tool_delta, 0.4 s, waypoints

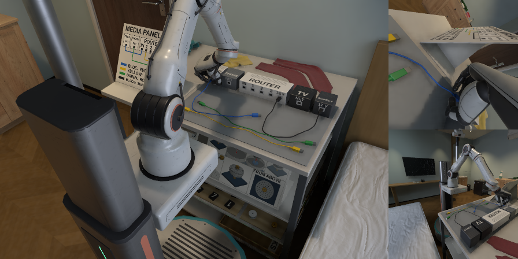R 22 767 1256, 19 93 33, -81 -4 58, 6, tips 24 46 154, 25 87 157, 9 61 105, -14 58 93, -31 56 84. Base. Camera 797, -5 65 76, 100 8 0

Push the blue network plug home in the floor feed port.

R503498500500500500494t500505500i501493500m500500500r500499501l501500500
